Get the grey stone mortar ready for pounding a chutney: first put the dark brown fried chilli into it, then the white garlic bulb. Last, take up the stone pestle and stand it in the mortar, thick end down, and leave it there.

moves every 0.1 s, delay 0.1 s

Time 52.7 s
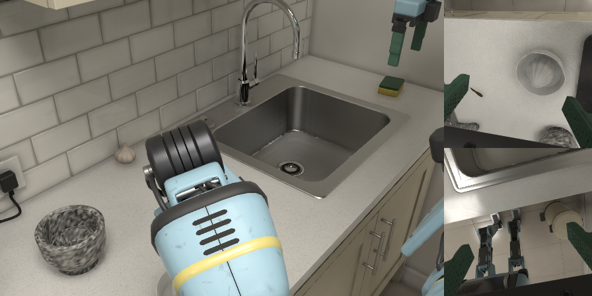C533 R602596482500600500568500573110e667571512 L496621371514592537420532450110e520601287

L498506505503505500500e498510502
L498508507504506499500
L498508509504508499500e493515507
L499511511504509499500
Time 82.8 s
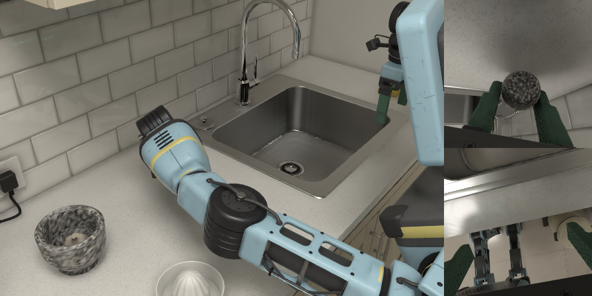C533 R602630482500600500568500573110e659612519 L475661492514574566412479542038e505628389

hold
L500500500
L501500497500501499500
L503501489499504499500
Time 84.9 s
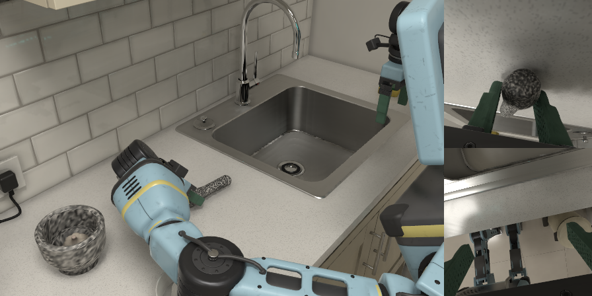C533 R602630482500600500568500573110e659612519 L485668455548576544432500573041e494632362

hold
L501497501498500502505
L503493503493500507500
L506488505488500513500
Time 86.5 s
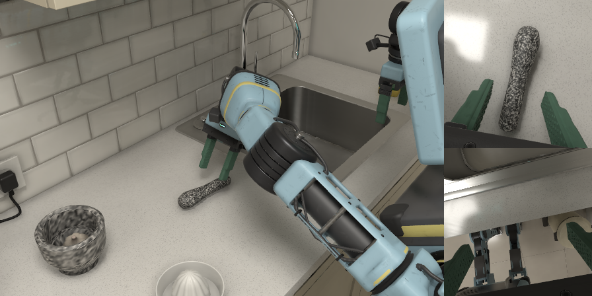C533 R602630482500600500568500573110e659612519 L496658465464587467433500574057e525609406

hold
L498508499500501500492
L497517498
L495521496
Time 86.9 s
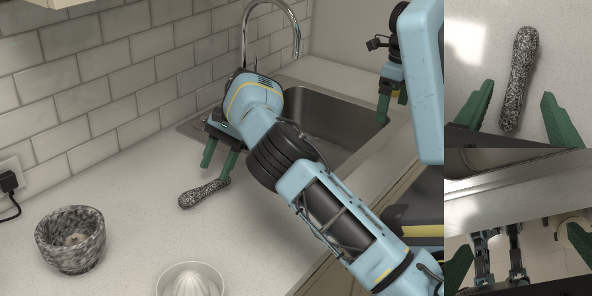C533 R602630482500600500568500573110e659612519 L496659465462586467433499574050e525609406

L494521496
L495518496e495504497
L496514495500501500460
L497508497500501500460
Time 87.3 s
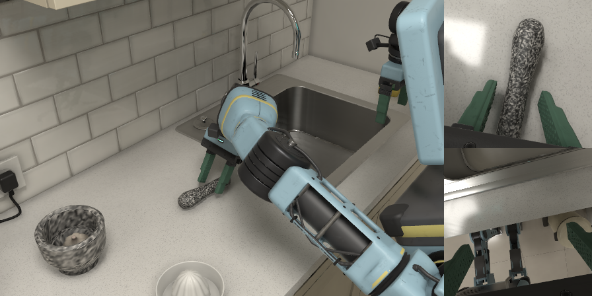C533 R602630482500600500568500573110e659612519 L493669463462586467433499575043e521612405

L499504500500500499464
hold
L500502501500500500500
hold
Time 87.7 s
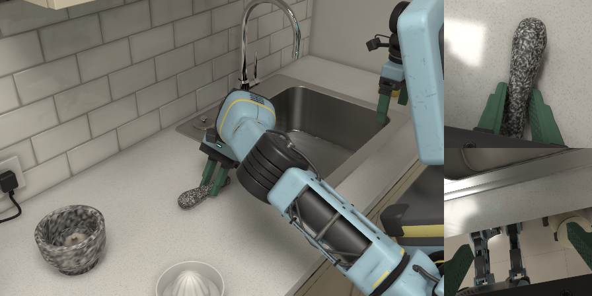C533 R602630482500600500568500573110e659612519 L493670462462586467434500575026e521613405

L500500501
L499492500
L497481499501500500500
L491468495503498500500
L487463491504497499500
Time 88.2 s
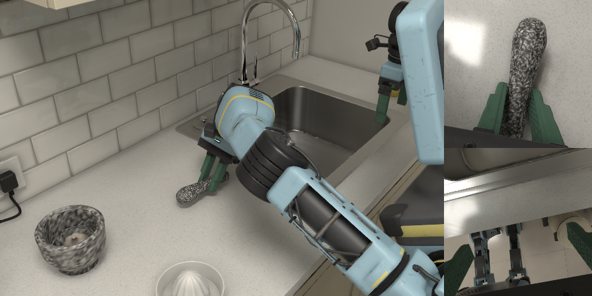C533 R602630482500600500568500573110e659612519 L492665462463587468433499575026e521612404

L487469490504497499500
L491480491503498500500e498487488
L495489495
hold
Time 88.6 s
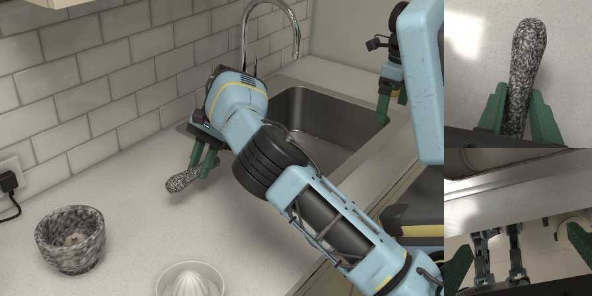C533 R602630482500600500568500573110e659612519 L486653458465589472431496572026e519605398

L500499500500499500500
hold
L500498499
L498491498502499500500
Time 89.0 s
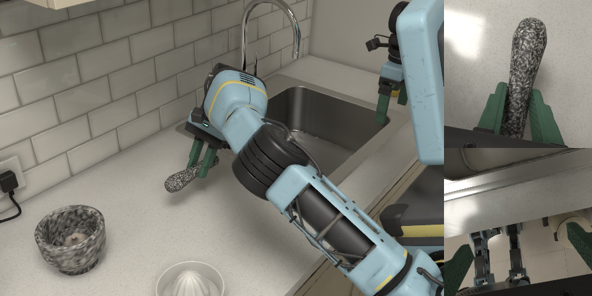C533 R602630482500600500568500573110e659612519 L486653458465589471430496571026e519605398

L494482496505497500500
L488472492510494499500
L482465487514492498500
L477464483518489497500
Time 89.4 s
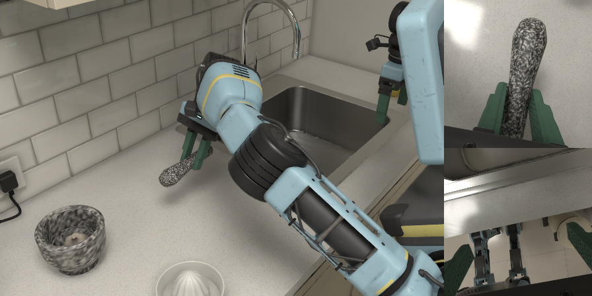C533 R602630482500600500568500573110e659612519 L481642455469593482424488564026e516601390

L475469482521487496500e487488463
L473475483522487496500e487492461
L473480483522487497500e486497461
L473484483522487496500e485504461
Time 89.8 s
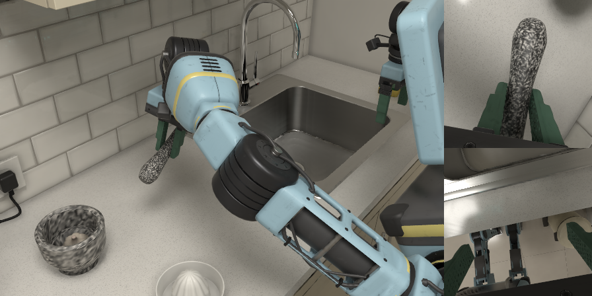C533 R602630482500600500568500573110e659612519 L469631448477597509412476541026e509598374

L473485483522487496500e483512462
L472488483522486496500e483518462
L471490483522486497500e485520462
L470491482522486497500e489518463
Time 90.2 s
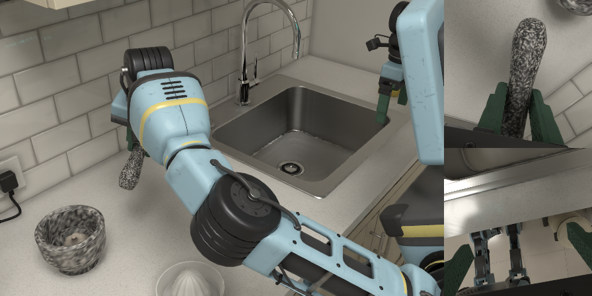C533 R602630482500600500568500573110e659612519 L456626440480591536404473513026e501605357

L470490482523486496500e492515465
L470490481523487496500e494515467
L469490479522487496500e496515469
L467494477522486496500e497519469
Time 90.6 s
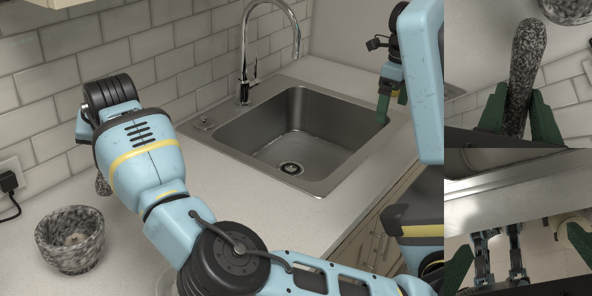C533 R602630482500600500568500573110e659612519 L444622433476578558403480488026e499610346

L466496476522486497500e498519470
L465499475521488497500e499520474
L466500475519489497500e499518480
L473502480514491498500
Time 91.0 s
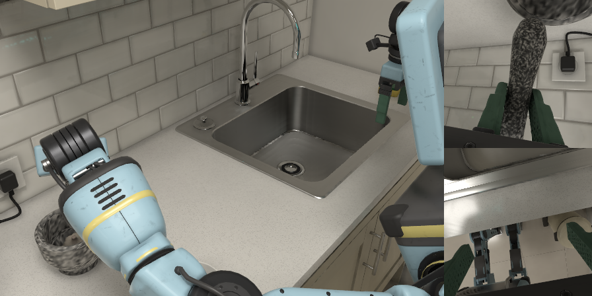C533 R602630482500600500568500573110e659612519 L428621423468558575407494464026e497618334

L483503487509494499500
L493502493505497499500
hold
hold
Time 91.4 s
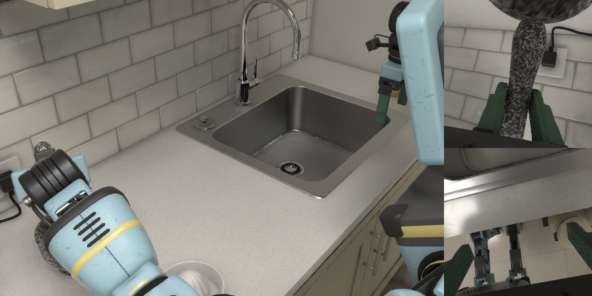C533 R602630482500600500568500573110e659612519 L422623418463549579410502457026e497623329

hold
L500499500
L500500500
L499507501
L498516502
L498523502500500499500
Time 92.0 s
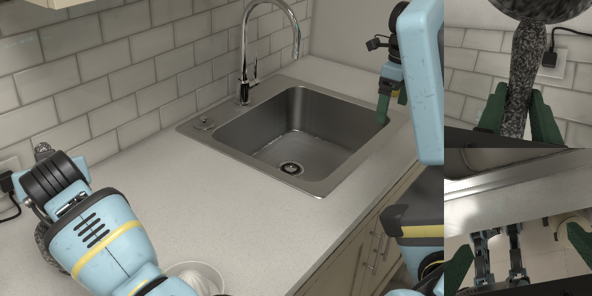C533 R602630482500600500568500573110e659612519 L421624419463550579410501457026e497624329

L497526502499500498500
L497524502496500496500
L497520503495500494500
L498517503495500495500e498496511
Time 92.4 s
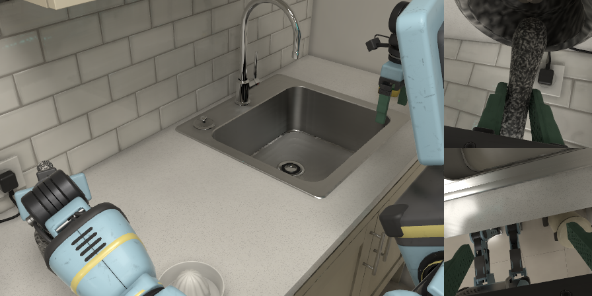C533 R602630482500600500568500573110e659612519 L420635420465553577410503457026e496627330

L498514501497500497500
L498511500499500498500
L499512500499500499500
L499511501
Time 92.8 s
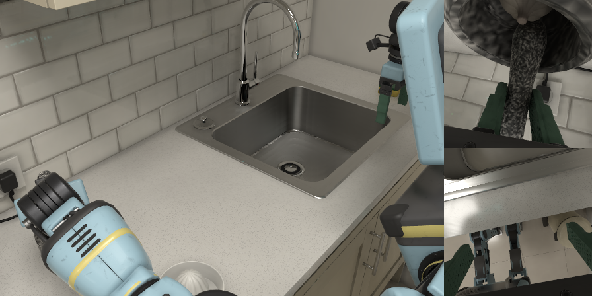C533 R602630482500600500568500573110e659612519 L419641420468559575410506457026e495627333

hold
hold
L499506501499500499500
L499502500
L499501500500500500500
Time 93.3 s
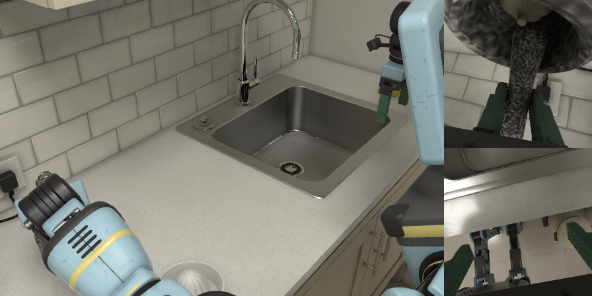C533 R602630482500600500568500573110e659612519 L419641420468559574410506457026e495627333

L499502500500500500524
hold
hold
hold
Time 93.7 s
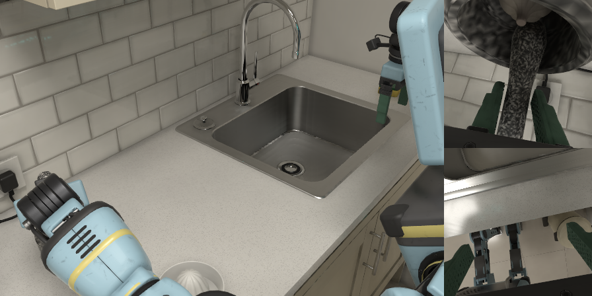C533 R602630482500600500568500573110e659612519 L419641420468559574410506457040e495627333

L501499499
L504495493
L508491485
L513486478499499500500
